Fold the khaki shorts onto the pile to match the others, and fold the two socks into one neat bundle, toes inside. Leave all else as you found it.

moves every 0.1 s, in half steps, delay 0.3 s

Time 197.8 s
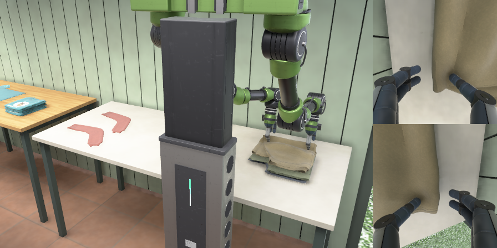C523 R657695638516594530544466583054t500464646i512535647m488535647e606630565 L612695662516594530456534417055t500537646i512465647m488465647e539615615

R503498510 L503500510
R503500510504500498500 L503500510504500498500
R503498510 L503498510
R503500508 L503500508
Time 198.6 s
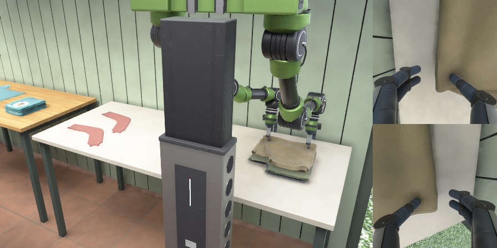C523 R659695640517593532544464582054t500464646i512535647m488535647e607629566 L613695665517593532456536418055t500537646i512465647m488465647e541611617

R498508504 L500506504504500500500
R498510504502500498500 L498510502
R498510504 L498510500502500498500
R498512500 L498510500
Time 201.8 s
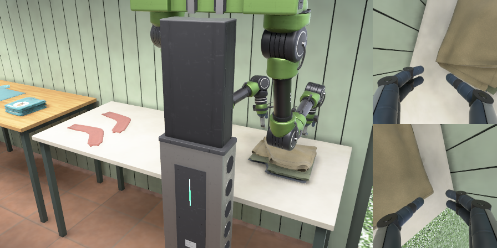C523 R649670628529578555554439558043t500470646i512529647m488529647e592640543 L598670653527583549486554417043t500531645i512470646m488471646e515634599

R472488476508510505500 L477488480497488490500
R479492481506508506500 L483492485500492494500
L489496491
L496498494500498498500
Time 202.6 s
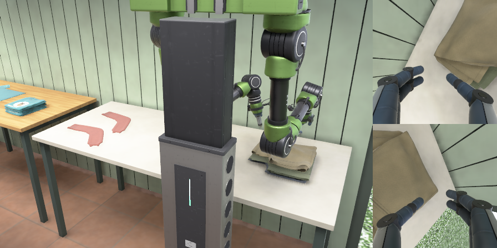C523 R641665620531574559564437545043t500469646i512530646m488530647e583642532 L591665646528581552503554416043t500531646i512470646m488471646e504639592

R505508490498496496500t500496500i500504500m500504500 L512506495500502504500t500504500i500496500m500495500
R511516483496494494500t500493500i500507500m500507500 L524512492499506508500t500506500i500494500m500493500
R515524479494492494500t500497500i500504500m500504500 L533518490499508510500t500504500i500496500m500496500
R516532475492492495500t500491500i500509500m500509500 L541524489497510512500t500508500i500492500m500492500
R518536473490492495500t500496500i500504500m500504500 L543530487497510512500t500504500i500496500m500496500
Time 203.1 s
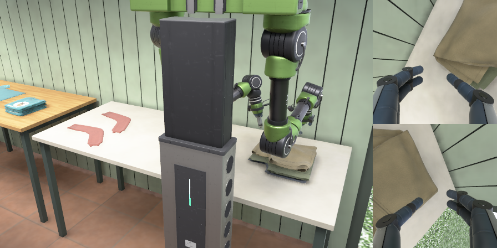C523 R641666620531574559563437546047t500467646i512531646m488531647e583642532 L592666646528581552502553415047t500533646i512469646m488468646e505638592

R516540475490492495500t500491500i500509500m500509500 L543534487497510510500t500509500i500491500m500491500
R514544477490492497500t500496500i500504500m500504500 L541540485499510508500t500504500i500496500m500496500
R511546481490494497500t500493500i500507500m500507500 L533544488499508508500t500507500i500492500m500493500
R507548485492496499500i500505500 L525550488498506506500t500503500i500496500m500496500
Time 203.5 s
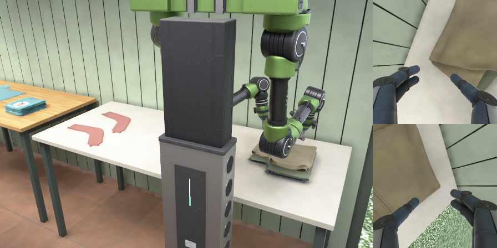C523 R644671616531576557558437552063t500460646i512539647m488539647e582642531 L599670644524584549494552415061t500540646i512462646m488461646e512636594

R503548492492498501500 L516552493498504504500t500504500i500495500m500496500
R502548496492500503500 L510556495
R500546500494500504500 L506554498500502500500
R500542500494500504500 L502550498
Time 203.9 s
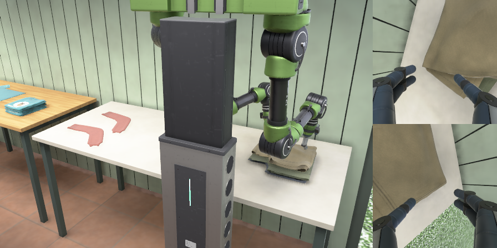C523 R647678613530578554555439557074t500454646i512545647m488545647e582642530 L605677643522585547487551415074t500546646i512455646m488455646e518634596

R500534500496500504500 L500538498
R500524500496500502500 L498526500
R500514500 L498514500
hold
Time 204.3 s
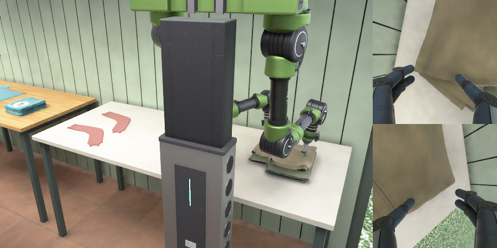C523 R647688612528582551556443560079t500452646i512548647m488547647e583642531 L608688642522586547485550415079t500549646i512452646m488453646e519633596

hold
hold
hold
R498502500 L498502498
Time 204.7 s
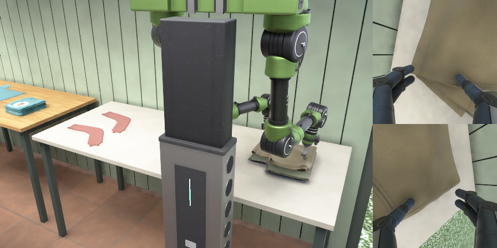C523 R648692612527583549557445561079t500452646i512548647m488547647e584642532 L608692642522586547485550415079t500549646i512452646m488453646e519633596

R498506500 L498506498
R498508500 L498508498
R496508498 L498508498
R496508498 L498510498
R496508498500500502500 L498510498
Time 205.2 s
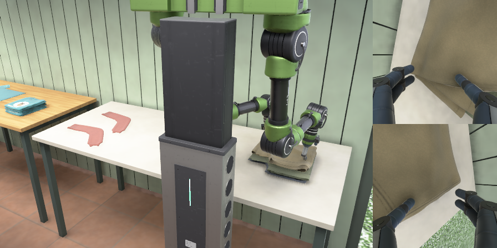C523 R648693612527583549557445561079t500452646i512548647m488547647e584642532 L608693642522586547485550415079t500549646i512452646m488453646e519633596

R498508498 L498510498
R500508498 L498508498
R498510498 L498510498
R498510500t500499500 L498510498
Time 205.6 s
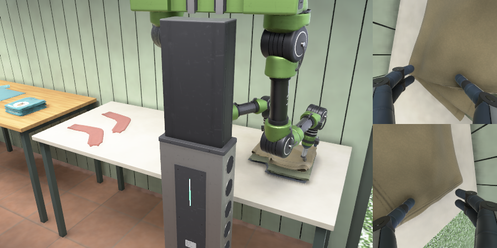C523 R648694612526583549557445561079t500452646i512548647m488547647e584642532 L608695642522586546485550415079t500549646i512452646m488453646e519633596

R496510500 L496510498
R498496500 L498498500t500502500
hold
R500496500t500497500 Lt500504500
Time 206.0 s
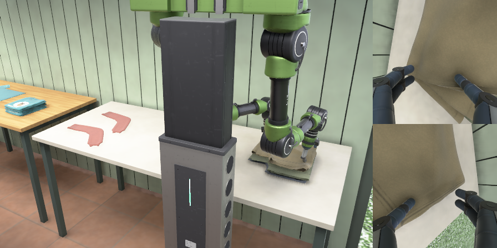C523 R648696612526583549557446561078t500453646i512548647m488547647e584642532 L608696641522586546485550415078t500547646i512452646m488453646e519633596

Rt500497500
L496498498t500503500
hold
L496500496
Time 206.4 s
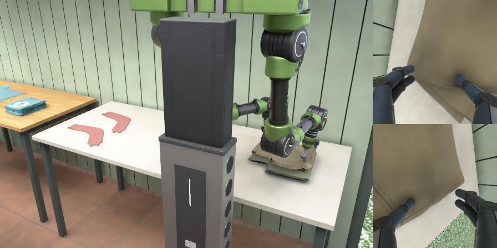C523 R648695612526583549557446562079t500452646i512548647m488547647e584642533 L608696642522586546485550415079t500548645i512452646m488453646e519633596

R498500496 L496500494
R496500494 L493500492
R493500492t500497500 L493500490t500503500
R493500490 L493500490
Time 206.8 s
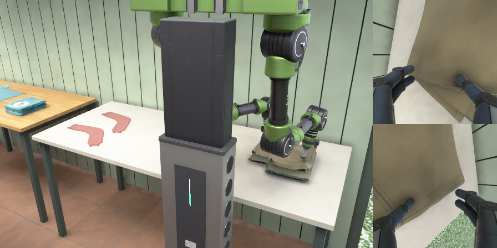C523 R648695612526583549557446561079t500451646i512548647m488547647e584642532 L608696641522586546485550415079t500549646i512452646m488453646e519633596

R493500490 L493500490
R493500490 L493500490
R493500490t500496499 L493500490
R493500490 L493500492
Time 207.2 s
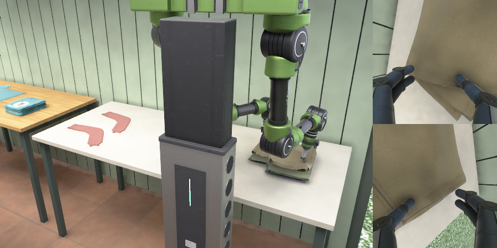C523 R647695611526583549557446561079t500452646i512548647m488547647e583642532 L607696640522586546485550415079t500549646i512452646m488453646e518633595

hold
hold
Rt500496500
Rt500496500
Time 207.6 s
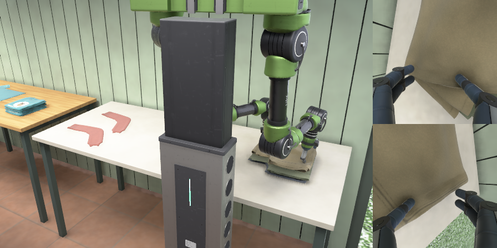C523 R646695610526583549557446561079t500452645i512548647m488547647e582642530 L606696639522586546485550415079t500549646i512452646m488453646e517634594

Lt500503499
R498496498 L498494498
R498486498502500498500 L498484500
R500472502506500498500 L500470504
R505454508508502495500t500497500 L501456510
R507448520508506499500t500502501i500499500m500499500 L503450520498496496500t500498500i500501500
R511456537509514507500t500508501i500496500m500496500 L506456534493488490500t500497501
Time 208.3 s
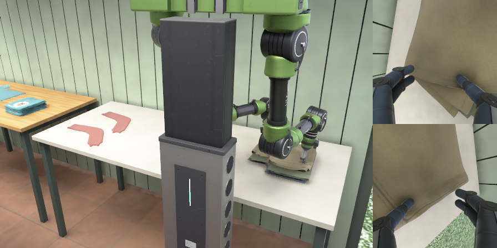C523 R646695609526583549557445561080t500450645i512548647m488547647e582642530 L606695639522586546485550415081t500550645i512452646m488453646e517634594

R514470551507520518500t500501500i500499500m500500499 L511468543489478485500t500497501i500502500m500502500
R514482557506526526500t500506500i500495500m500495500 L513478545487472483500t500494500i500504500m500505500
R514488555506530528500t500501500i500499500m500501500 L515484543485470481500t500498500i500501500m500501500
R512490553504532530500m500501500 L515488539485468479500t500499500i500501500m500500501
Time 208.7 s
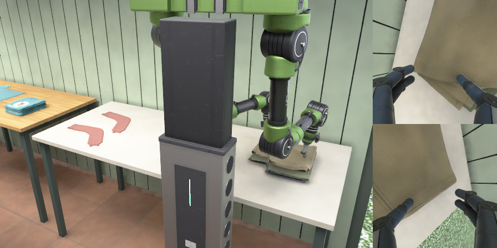C523 R648687612528581552559443557078t500451646i512547647m488546647e583642531 L607687642523586546488549414080t500550645i512452646m488453646e518634596

R511492549504532528500t500500499m500501500 L515492537485468479500t500499500m500500501
R509492549504532528500 L514494535483468481500t500499500m500501500
R509494549504534528500t500501500m500499500 L514494535483468481500t500498500i500502500
R510494551502534528500 L515494537483466483500t500499500i500501500
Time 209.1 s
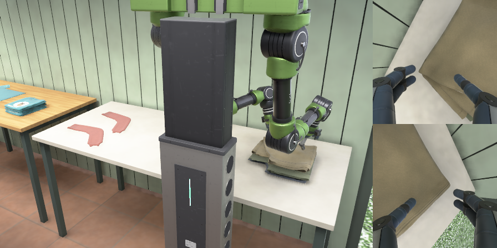C523 R650685622524583550577452543073t500454646i512544647m488545647e591640540 L610684650524587542509541409075t500546645i512455646m488455647e519632600

R509494549500534526500 L514496535483466483500
R509494549500534524500 L517496537483466485500
R509496547498536524500 L516498535483464487500
R509498545498538522500 L516500533483464491500
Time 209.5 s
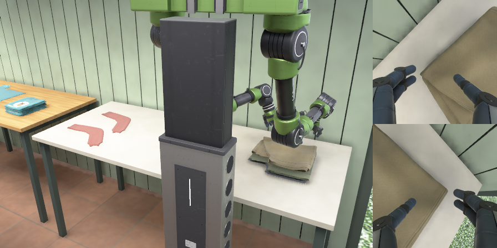C523 R652684631519586547591466525073t500455645i512544647m488545647e598638547 L613684656526589538532530410072t500545645i512456646m488456647e520631604

R509500541495538520500 L516500531483464493500
R507502540495538518500 L516502529484464495500
R507502540493538517500 L514504529486462495500
R507506540493538517500 L514508529486462497500
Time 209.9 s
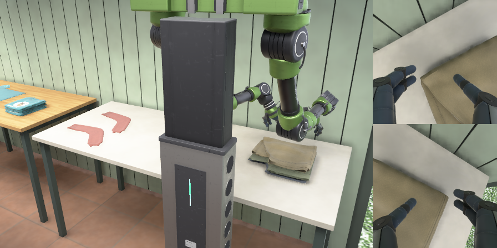C523 R654684639516589542598479507073t500455646i512544647m488545647e604635554 L616684662525590535550518415072t500545645i512456646m488456647e522628608

R507506540491538515500 L514508529484464499500
R505510540489536515500 L514512529482466501500
R502516536487530513500 L514516527482472503500
R502526530487520511500 L511526521484482505500
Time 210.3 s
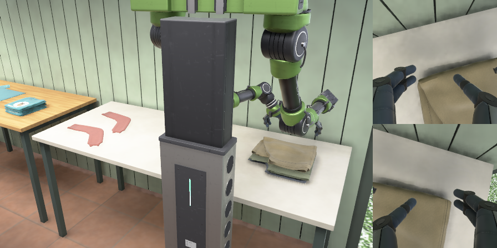C523 R656685646515593535598490484072t500455646i512544647m488545647e608632560 L619685667520593531569509428072t500545645i512456646m488456647e526625612

R501532520487510509500 L507532516486490507500
R499534510490504505500 L503532510490496505500
R498528504494500502500 L498526504494498502500
R498518500496500500500
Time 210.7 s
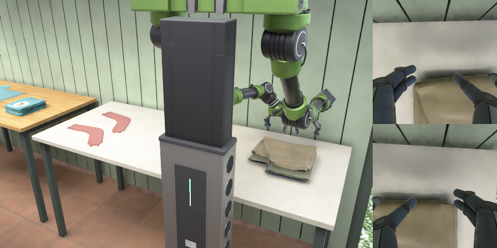C523 R657688654512596524593497463072t500455646i512544647m488545647e612627567 L622688673513597523582503443072t500545645i512456646m488456647e533618618

R498504498
L496498498
hold
hold
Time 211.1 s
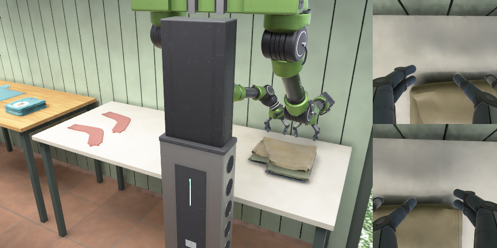C523 R658694655510598519593498462072t500455646i512544647m488545647e615624571 L623694674510598518583502444072t500545645i512456646m488456647e537611623

R498498500
hold
hold
L496496496
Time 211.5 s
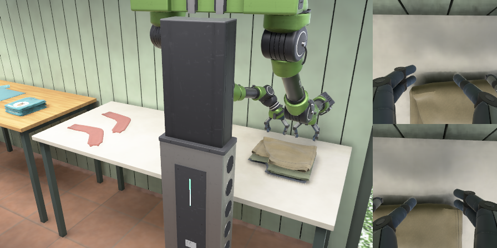C523 R657694655510598518592498462072t500455646i512544647m488545647e615624571 L623694674510598518583502444072t500545645i512456646m488456647e537611623

hold
hold
L496496498
hold
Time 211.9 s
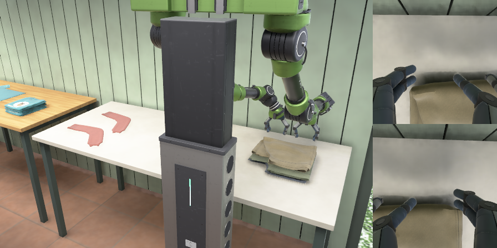C523 R657694655510598518592498462072t500455646i512544647m488545647e615624572 L623694674510598518583502444072t500545645i512456646m488456647e537611623

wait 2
R498504498e504504504 L496504498e506500506
R498520498e504518504 L496520498e506514506
R498540498e504534504 L496538498e506528506
R498554500e504542506 L496552498e509534507
R498556500e504544506 L498556498e511534509
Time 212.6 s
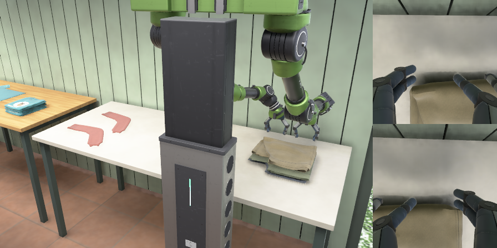C523 R657694655510598518592498462072t500455646i512544647m488545647e615624572 L623694674510598518583502444072t500545645i512456646m488456647e537612623

R496552500e504544504 L498552498e509538507
R496544498e502548502 L498544498e504544504
R496530498e500546500 L496530498e498550500
hold
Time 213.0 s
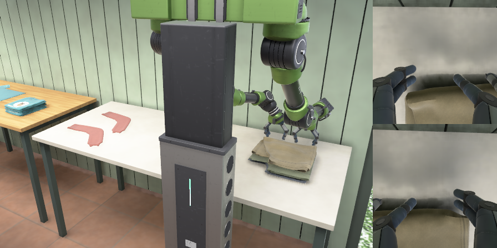C523 R658703655510598518592498462072t500455646i512544647m488545647e615631572 L623703674510598518583502444072t500545645i512456646m488456647e538618623

hold
hold
hold
hold
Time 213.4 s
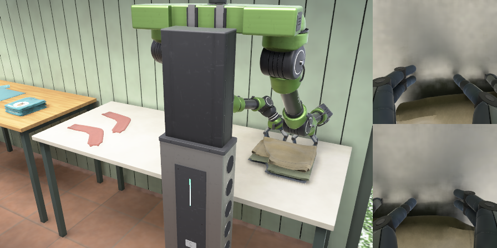C523 R657710655510598518592498462072t500455646i512544647m488545647e615639571 L623709674510598518583502444072t500545645i512456646m488456647e537627623

R496498494 L494498494
R493498490 L491496491
R493498488 L489496487
R493498488 L491496487
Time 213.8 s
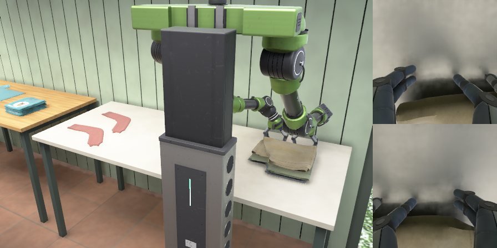C523 R657710655510598518592498462072t500455646i512544647m488545647e615639571 L623709674510598518583502444072t500545645i512456646m488456647e537627623

R493498488 L491498487
R491498489 L491500487
R491498489 L491498487
R491498489 L491500487
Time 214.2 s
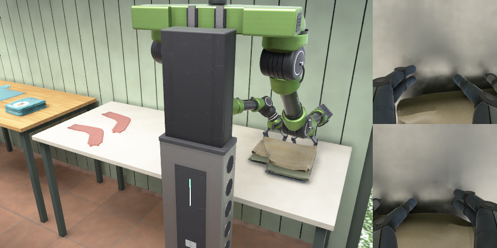C523 R657709654510598518592498462072t500455646i512544647m488545647e614640570 L622709672510598518583502444072t500545645i512456646m488456647e535630621

R491498489 L491498489
R491498489 L493498488
R493498488 L493498488
R493498488 L493500488
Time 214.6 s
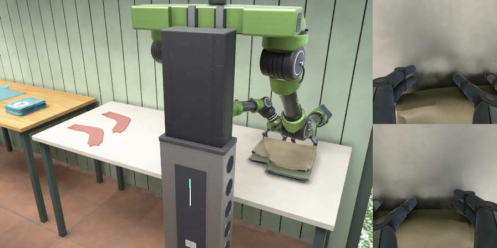C523 R656709652510598518592498462072t500455646i512544647m488545647e612642568 L621709670510598518583502444072t500545645i512456646m488456647e533632619

Rm500499500 L493498492
hold
hold
hold
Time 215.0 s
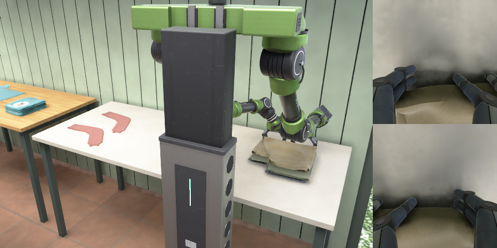C523 R655710650510598518592498462072t500455646i512544647m488545647e611643566 L620709669510598518583502444072t500545645i512456646m488456647e532634617

R496498498
R496498494 L496498494
R493498492 L493498490
R493498488 L491498489
R491498489 L491498489
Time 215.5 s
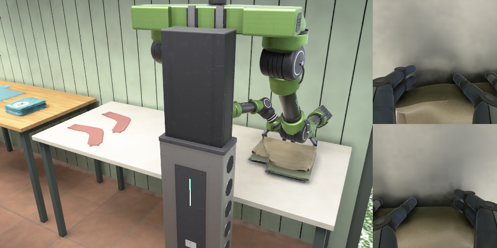C523 R655709650510598518592498462072t500455646i512544647m488544647e611644566 L619709668510598518583502444072t500545645i512456646m488456647e531635617

R493498488 L493498490
R493498490 L493498490
R493498490 L491498491t500500501
R493498490 L491498491
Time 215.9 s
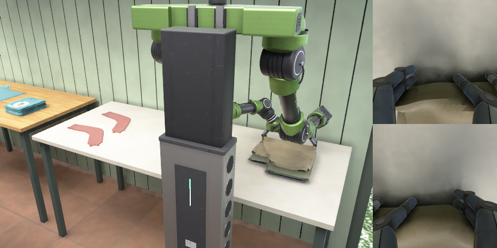C523 R654710648510598518593498462072t500455646i512544647m488544647e610645565 L619709667510598518583502444072t500545645i512456646m488456647e530636615

R491498489 L491498489
R491500489 L491498491
L493498492
Lt500500499
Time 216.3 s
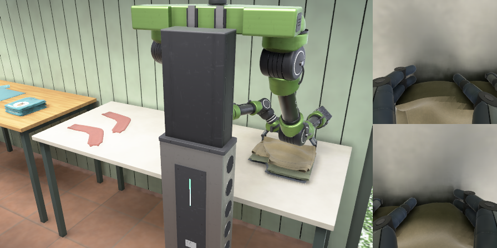C523 R653709647510598518592498462072t500455646i512544647m488544647e609646563 L618709665510598518583502444072t500545646i512456646m488456647e529638614

R498498496
hold
hold
Rm500501500
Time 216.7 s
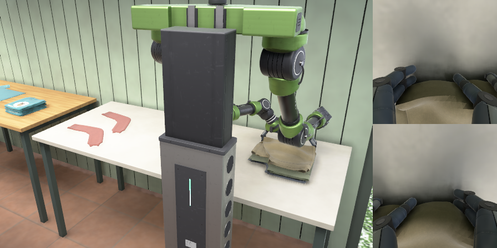C523 R652710646510598518592498462072t500455646i512544647m488544647e608646562 L617709664510598518583502444072t500545646i512456646m488456647e528639613

R498498498
R500498506 L500498504
R507498514 L505498512
R514494529t500500499 L512496523
R521486539502500500500 L516492531
R519464537 L516478533500500502500
R512444525t500500501 L514462527
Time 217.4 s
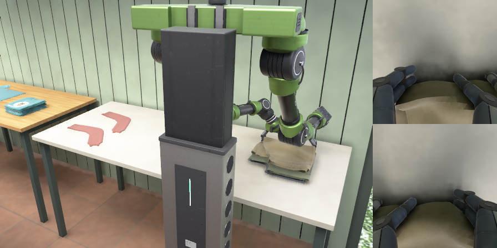C523 R653710646510598518592498462072t500455646i512544647m488544647e609646563 L617709665510598518583502444073t500545645i512456646m488456647e529638614

R503428514t500500501 L509448517
R498424506500500500500 L505442508
R498424498500504502500 L500438502
R498426494500508502500 L498438502
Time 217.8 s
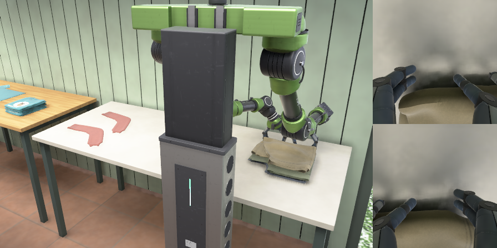C523 R656705653510598519592498462072t500455645i512544647m488544647e613642568 L621706670509598518583502444073t500545645i512456646m488456647e533632618

R497434488500514504500 L494440500502504500500
R497442484500518504500 L490440497502506500500
R496452478498522506500 L485442489500512502500
R498460476498524506500 L481444485500516504500
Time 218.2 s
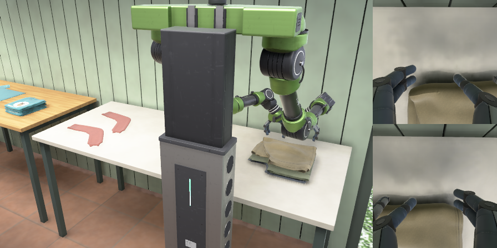C523 R656692653509598519592499460072t500455646i512544647m488544647e613642568 L621696672509598518583503444073t500545645i512456646m488456647e533633619

R496468478498524506500 L479452483500518504500
R497476480500522504500 L479460485502516504500
R497484484500516504500 L483470487500512502500
R497490488500512502500 L487480491500508502500
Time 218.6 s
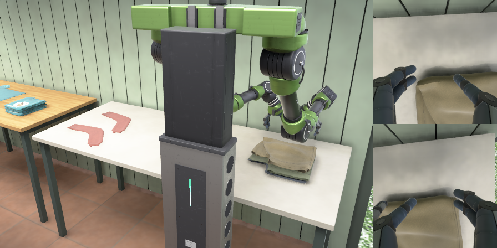C523 R656683650509598517586501449072t500455646i512544647m488544647e612643566 L620686670510598519579504439073t500545645i512456646m488456647e532634618

R498492494 L492488495
hold
hold
hold
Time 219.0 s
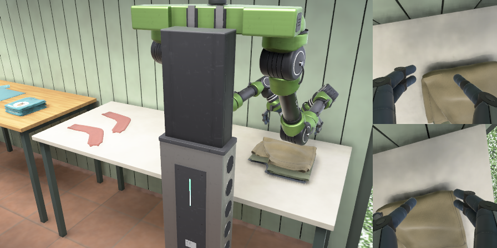C523 R656680647508598516580504440072t500455646i512544647m488544647e611645563 L617680668510598518574505433073t500545645i512456646m488456647e530635617

L498500498500502500500
L494500498502504500500t500499500
R498498498 L482500501508514495500t500494500i500504500m500504500
R498498498500502500500t500501500i500499500m500499500 L468500506513526491500t500496500m500503500
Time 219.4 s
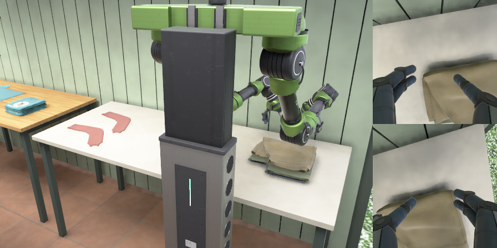C523 R656679647508598516579503439072t500455646i512544647m488544647e610645563 L617680668509598518574506432073t500545645i512456646m488456647e530635617

R500498496500504500500 L459502511517536489500t500495500i500505500m500504500
R500498496500504500500 L457502513519540489500t500487498i500511499m500510499
R502498496500506500500 L457504511521540491500t500497500i500502500m500502500
R502498496500506502500 L459504511524540492500t500491499i500507499m500507499
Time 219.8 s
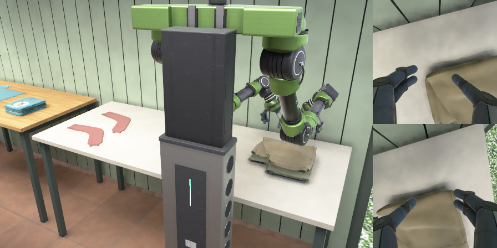C523 R656680647508598516579504438072t500455646i512544647m488544647e610645563 L614680669515596522566507426066t500541645i512459646m488458647e528637616

R504498494500508502500t500504500i500497500m500497500 L463504509524540496500t500503501i500499500m500500501
R504498494500508502500t500502500i500498500m500498500 L464504508524540498500t500502501i500500501m500501501
R506498494500510502500t500504500i500496500m500496500 L468504508524540500500t500504501i500499501
R506498494500510502500t500501500i500499500m500499500 L468504506524540500500
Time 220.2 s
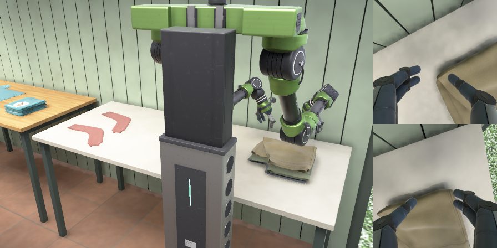C523 R657679646508598516576504436071t500456646i512543647m488544647e610645563 L607681671526592530547515413050t500533645i512466646m488465646e521642614

R506500494498510502500t500499500 L474502504522540502500
R505500492498512502500t500500499i500499500m500499500 L478502504522538506500
R505500492498514502500 L482502503523538508500
R505500492500514502500t500501500 L484502501523538508500
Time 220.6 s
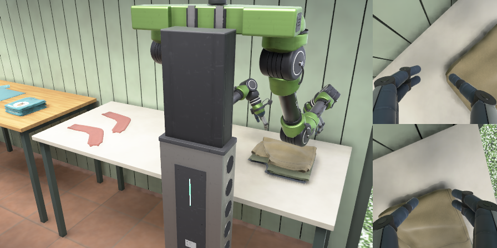C523 R658679645507599515573505432064t500459646i512541647m488541647e610645562 L602681673534587535527526407054t500536646i512465647m488465647e516645612

R505500492500514502500t500504500i500497500m500497500 L484504499523540508500
R507500491498514502500t500500501i500499500m500499500 L486504499523540510500
R507498491498516502500t500504500i500497500m500497500 L486504499523538510500
R507498491498516504500t500501500i500499500m500499500 L488502499523538510500
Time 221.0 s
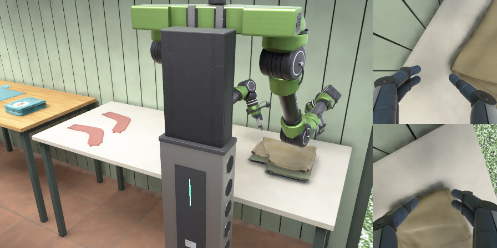C523 R660680644507599514567506426064t500459645i512540647m488540647e610646561 L599682673540583538500541409054t500536646i512465647m488465647e515646610

R508500493498516504500t500504500i500497500m500497500 L488502499523538512500
R506500494498516504500t500501500i500499500m500499500 L488502499523538512500
R506500494496516502500t500499500 L490504499523536514500
R505500492496516502500t500499500i500499500m500499500 L490504499525536514500
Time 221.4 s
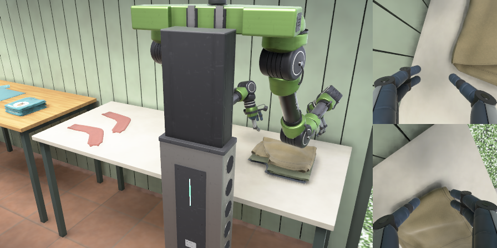C523 R661680643506599512559506420058t500462645i512538647m488538647e610646560 L597683674544580540476553419054t500536646i512465647m488465647e514647609

R503500492496516502500 L492504499525536514500
R504500494498516502500t500501500 L492504497523536516500
R504502494498516502500 L494502496523536516500
R504502496496516502500 L494502496523536518500
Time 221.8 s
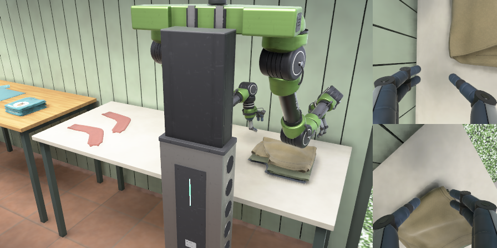C523 R663680641505599509551505414057t500462645i512537647m488537647e611646560 L595684674547579541454561435054t500536646i512465647m488465647e514648607

R502502494496516504500i500499500m500499500 L496500496521536519500
R502500496496514504500 L498500494519536521500
R500500496496514502500 L498500494520536523500
R500500496496516502500 L498500494520536523500
